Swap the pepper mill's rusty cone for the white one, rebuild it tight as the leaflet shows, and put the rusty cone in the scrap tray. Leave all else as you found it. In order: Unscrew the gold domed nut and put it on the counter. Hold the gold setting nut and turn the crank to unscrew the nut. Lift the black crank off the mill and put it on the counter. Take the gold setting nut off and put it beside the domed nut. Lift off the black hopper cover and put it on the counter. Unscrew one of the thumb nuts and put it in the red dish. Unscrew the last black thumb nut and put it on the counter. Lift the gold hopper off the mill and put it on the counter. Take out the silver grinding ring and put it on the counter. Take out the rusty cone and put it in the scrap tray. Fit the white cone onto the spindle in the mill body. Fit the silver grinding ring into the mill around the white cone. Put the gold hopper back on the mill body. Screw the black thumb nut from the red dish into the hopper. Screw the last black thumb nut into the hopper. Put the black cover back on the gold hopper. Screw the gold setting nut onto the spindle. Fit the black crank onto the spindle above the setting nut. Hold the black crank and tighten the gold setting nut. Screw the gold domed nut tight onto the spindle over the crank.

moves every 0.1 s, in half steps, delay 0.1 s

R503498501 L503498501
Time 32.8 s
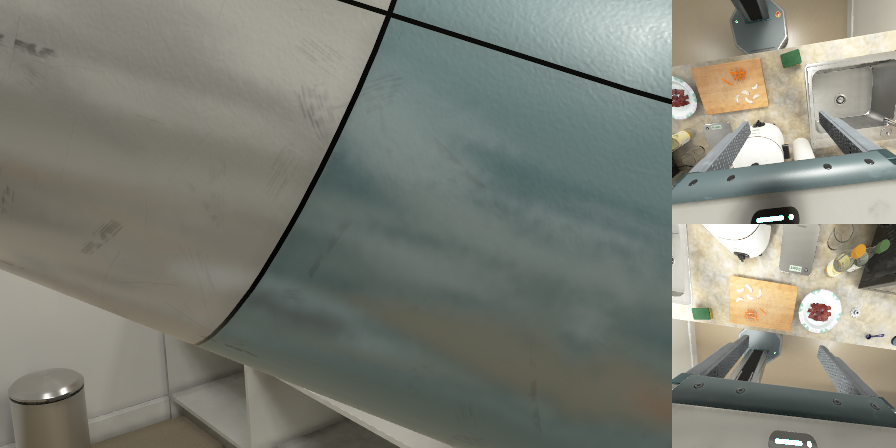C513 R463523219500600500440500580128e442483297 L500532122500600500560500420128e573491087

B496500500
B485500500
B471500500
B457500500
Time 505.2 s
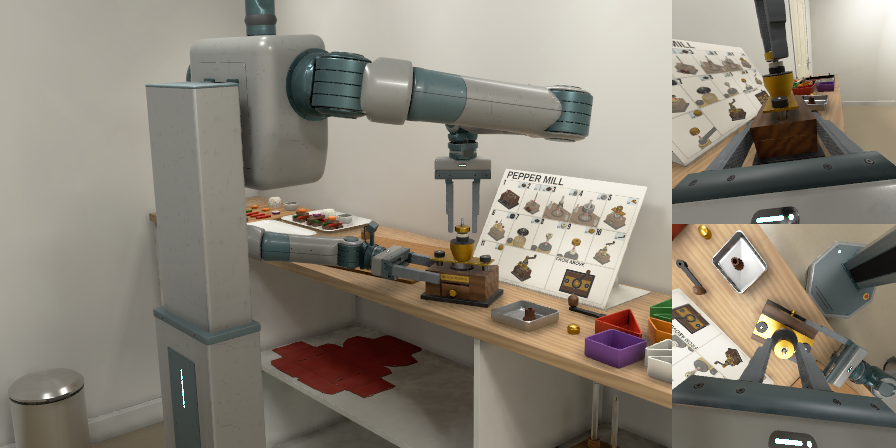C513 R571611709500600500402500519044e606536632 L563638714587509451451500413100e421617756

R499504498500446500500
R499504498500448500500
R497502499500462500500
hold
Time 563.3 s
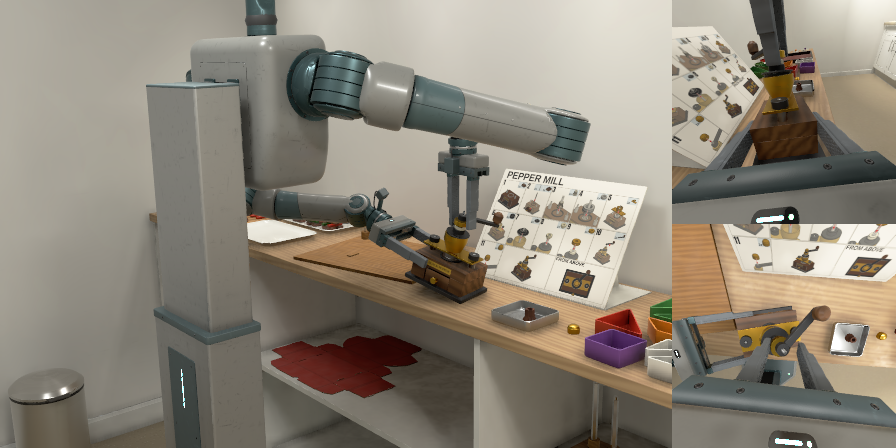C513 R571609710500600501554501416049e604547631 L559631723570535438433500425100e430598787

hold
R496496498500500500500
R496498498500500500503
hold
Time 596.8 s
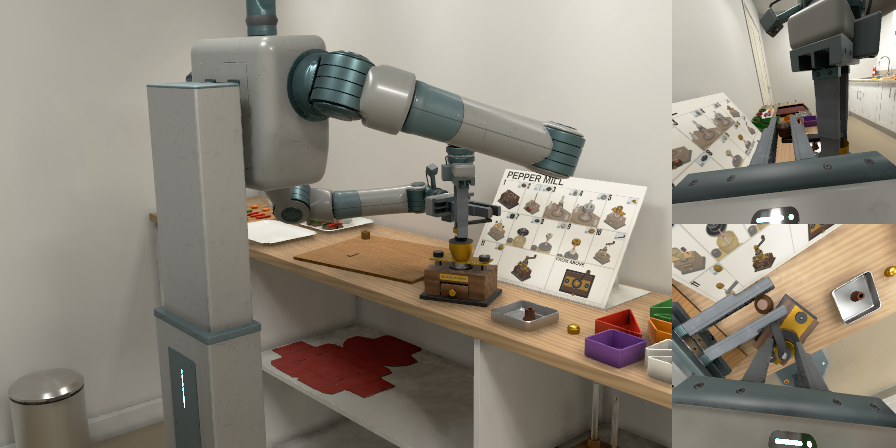C513 R570614711500600500502500400040e602553633 L591601715559500419419500441022e466601772

R499498498500380500500
R497498499500378500500
R497498499500396500500e506474503
R497498499500432500500
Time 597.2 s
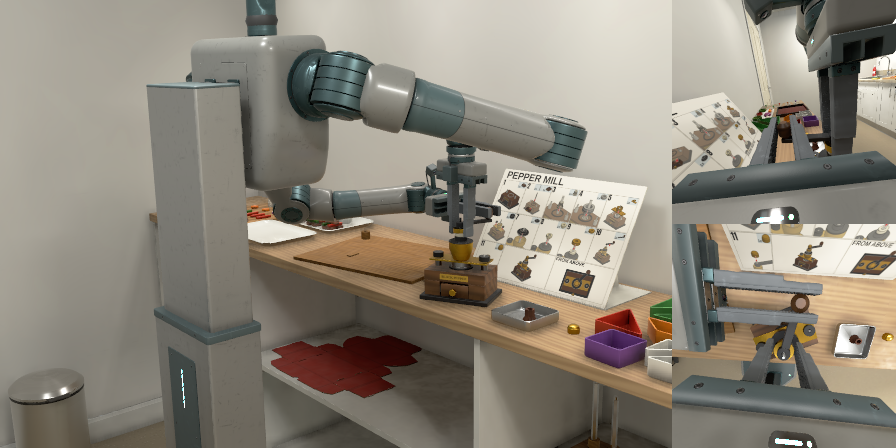C513 R570613711500600500560500420040e603550633 L591601715559500419419500441022e466601772

hold
hold
R497498499500496500478
hold
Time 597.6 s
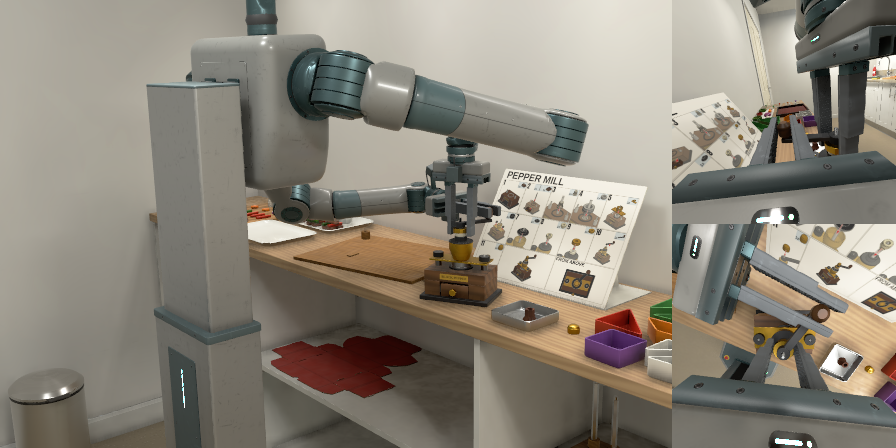C513 R570613711500600500581500441040e603547633 L591601715559500419419501441022e466601772

hold
hold
R497498499500516500500
R497498499500542500500
R499498498500568500500
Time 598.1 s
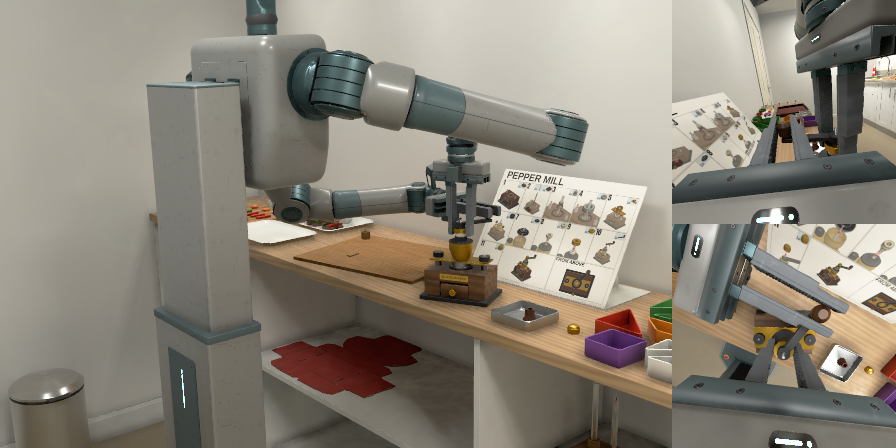C513 R570613711500600500580500440034e603547633 L591601715559500419419500441022e466601772

R499500498500584500500
R497500499500590500500
R497500499500592500500
R496500500500592500500
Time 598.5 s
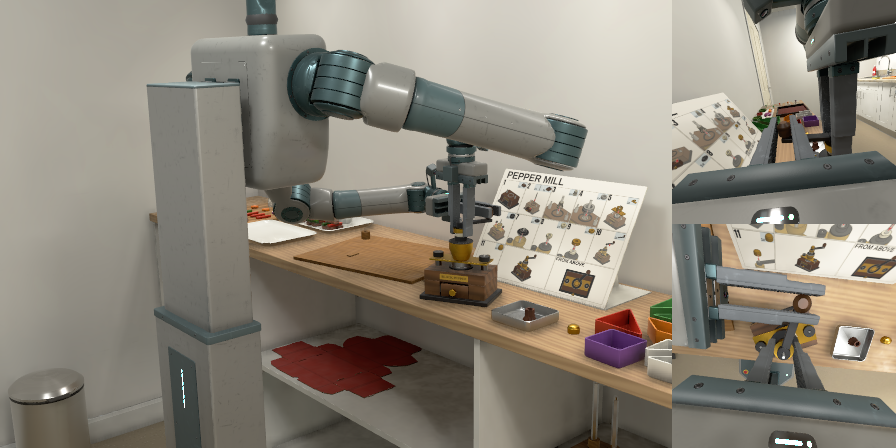C513 R571613711500600500551500414033e603550633 L592601715559500419419501441022e466601772

R496500500500594500500e496518500
R496500500501580502500
R496500500501552502500
R497500502503526501500
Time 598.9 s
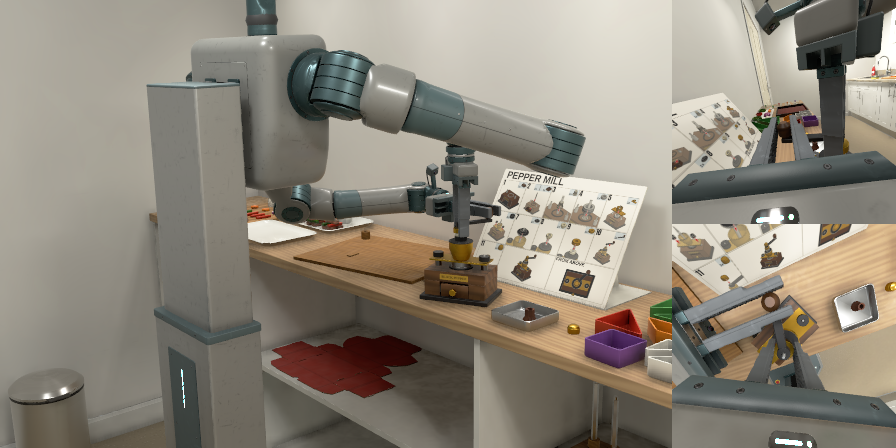C513 R571613711501600499510499400033e602553633 L592601715558500419419501442022e466601772

hold
hold
R497500502
hold
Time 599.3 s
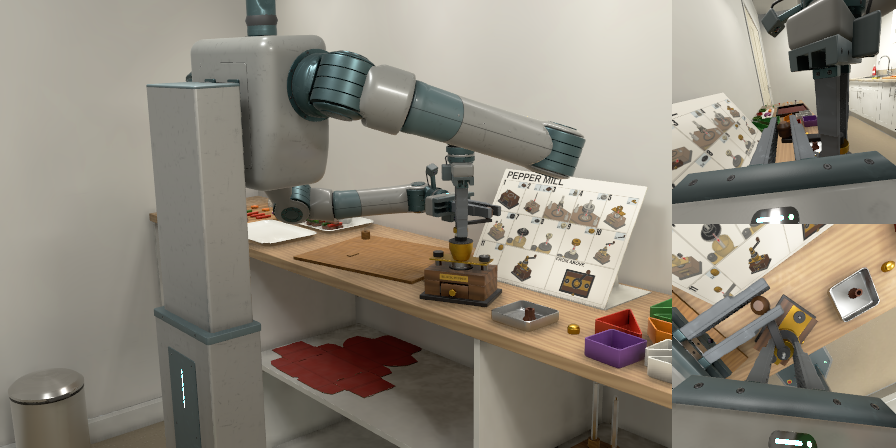C513 R571613711500600500493500400033e602553633 L591601715559500419419501441022e466601772

R497500502501500502514
R497500502501498502507
hold
hold
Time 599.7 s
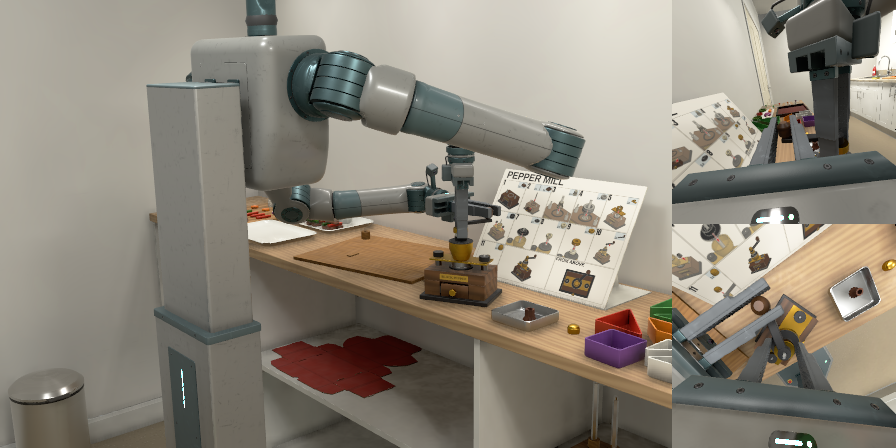C513 R570614711500600500493500400045e602553633 L591601715559500419419501441022e466601772

R497496499502480499500
R497498499502444499500
R497498499500410500500
R497498499500388500500
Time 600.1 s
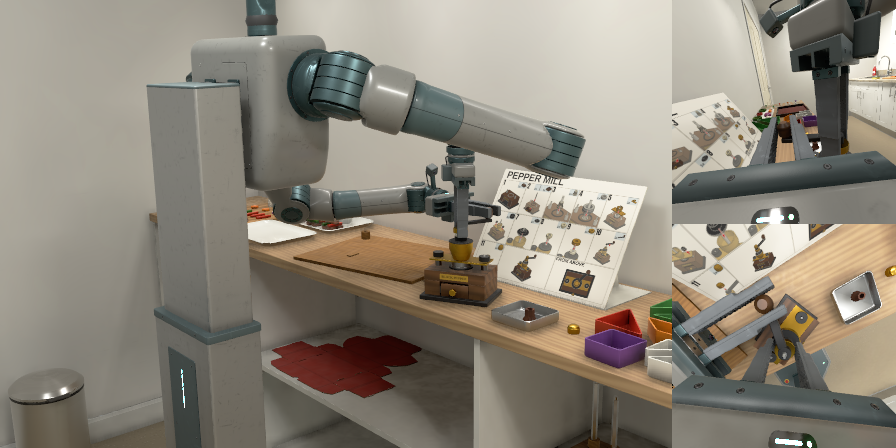C513 R570614711500600500498500400040e602553633 L591601715559500419419501441022e466601772

R497498499500380500500
R497498499500378500500e507470505
R499498498499396498500
R499498498500432500500
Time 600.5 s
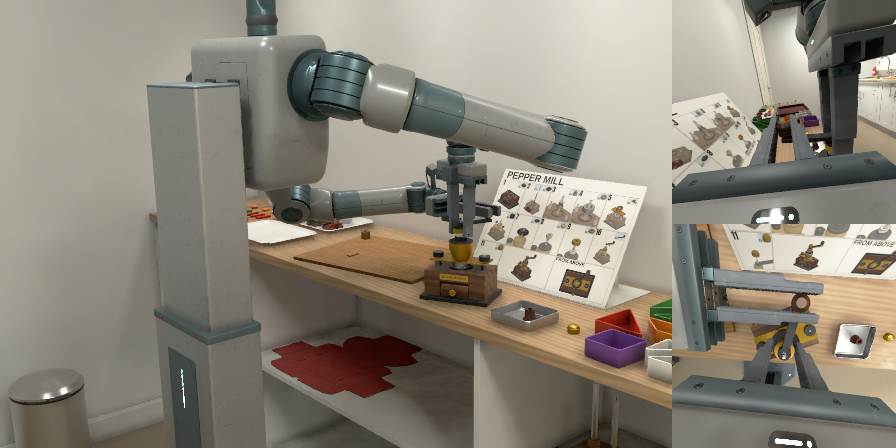C513 R570614712500600500553501415040e603550633 L591601715559500419419501441022e466601772

hold
R497498499500488500500
R497498499500496500478
hold
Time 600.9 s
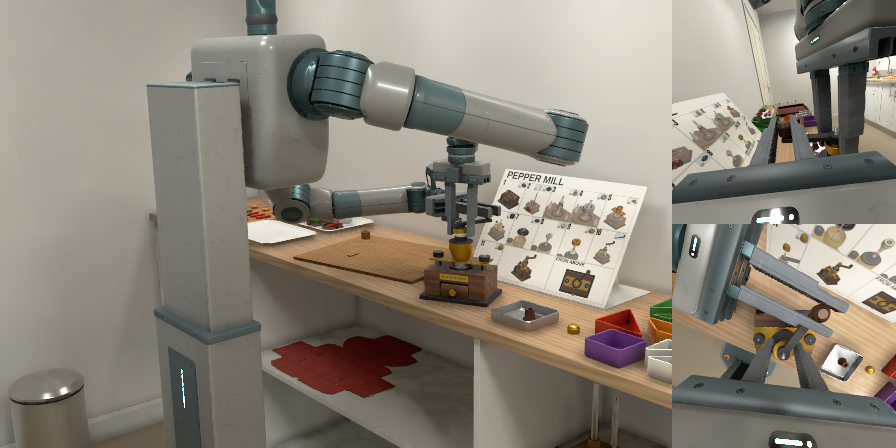C513 R570614711500600500581500441040e603547633 L591601715559500419419501441022e466601772

hold
hold
R497498499500516500500
R497496499500542500500
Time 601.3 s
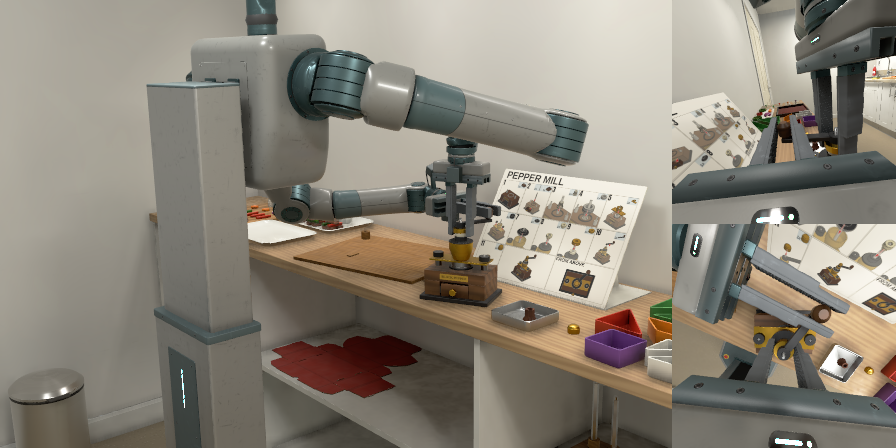C513 R570614711500600500581500441035e603547633 L591601715559500419419501441022e466601772

R497496499500568500500
R497496499500584500500
R497496499500590500500
R497496499500592500500
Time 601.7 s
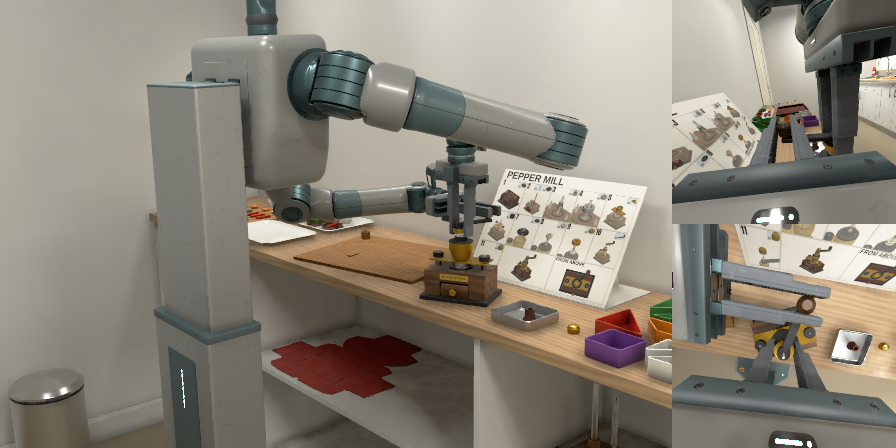C513 R570614711500600500561500421035e603549633 L591601715559500419419501441022e466601772

R497496499500594500500
R497496499500594500500e495516498
R496496500500580500500
R496496500502552499500
